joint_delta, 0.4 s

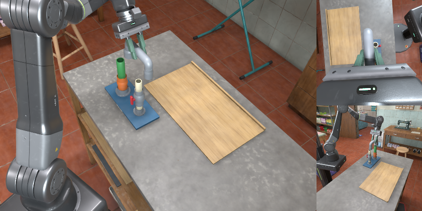R joints -24 34 71 -21 94 133, 552 61 278, -13 -45 -88, -96 30 -1, 28. Torso joints 447. Base. Camera -35 -462 958, 51 37 -77, 62 -79 3

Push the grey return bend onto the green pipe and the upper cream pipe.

R461493505515517535472 B500500500
